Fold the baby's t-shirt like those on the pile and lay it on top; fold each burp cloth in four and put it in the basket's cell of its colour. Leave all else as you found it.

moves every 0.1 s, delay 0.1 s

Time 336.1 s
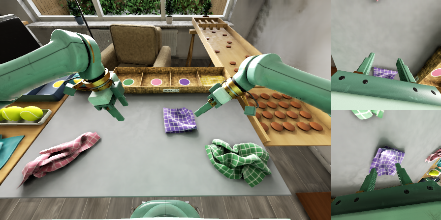C551 R536589317448585497435458436050e622549275 L463582313518598500499501600058e389545286 E500552

R496500495507487493500 L526504496e519507513
R495499496507487493505 L525504496501500500495
R495499495507487494503 L525504496
R495500495507487494500 L525506497501500500500
R495500496507487494500 L525506497
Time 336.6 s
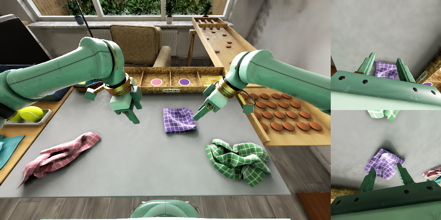C551 R534589315459591497449474418053e618548280 L477585311518598500499500600056e400548293 E500552

R495499496507487494500 L524507497502499499500
R495499495507487494503 L524507497
R495500495506487494500 L525508497
R495502496506486494500 L525508497501500500500
R495505496506486494500 L524509496e522509507
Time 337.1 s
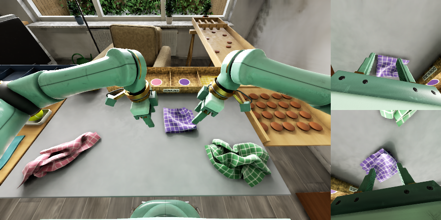C551 R531589313469595500468489406056e613546284 L490589310518598502498498600056e410550298 E500552

R494508496506486494500 L524509496502500500500
R493511496506486494500 L524510497
R494513497506487494504 L523510497
R494511497505490495500 L518508497501500499500
R496508497503493497500 L512505498
